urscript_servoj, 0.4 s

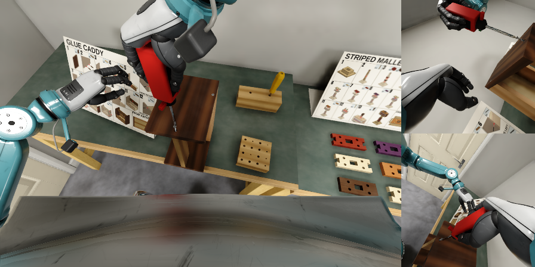R joints 102 17 -76 120 82 -72 44, 314 67 1256, -1 0 -100, 45 90 0, 35, tips 13 22 124, 18 72 125, 5 73 125. L joints -9 36 7 126 90 -39 -61, 423 207 1125, 63 -42 -65, -32 62 -72, 21, tips 15 -29 124, 21 -64 126, 4 -65 125. Torso joints 441. Base. Head 0 62. Camera 95 0 1479, 47 0 -88, 0 -100 0
servoj([1.7875, 0.3023, -1.3344, 2.0934, 1.4313, -1.2497, 0.7629]) # right
rq_move(162) # right
set_thumb([0.013, 0.022, 0.124]) # right
set_index([0.018, 0.072, 0.125]) # right
set_middle([0.005, 0.073, 0.125]) # right
servoj([-0.1587, 0.6333, 0.1306, 2.2013, 1.5792, -0.6771, -1.0615]) # left
rq_move(200) # left
set_thumb([0.015, -0.029, 0.124]) # left
set_index([0.021, -0.064, 0.126]) # left
set_middle([0.004, -0.065, 0.125]) # left
set_torso([0.441])
set_base([0.000, 0.000, 0.0000])
set_head([0.0002, 1.0838])

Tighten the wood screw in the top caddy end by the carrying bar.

servoj([1.7820, 0.3005, -1.3416, 2.0969, 1.4219, -1.2473, 0.7679]) # right
rq_move(202) # right
set_thumb([0.020, 0.068, 0.103]) # right
set_index([0.020, 0.041, 0.113]) # right
set_middle([0.006, 0.056, 0.119]) # right
servoj([-0.1575, 0.6334, 0.1301, 2.2005, 1.5791, -0.6774, -1.0608]) # left
rq_move(199) # left
set_thumb([0.015, -0.028, 0.125]) # left
set_base([0.000, 0.000, 0.0001])
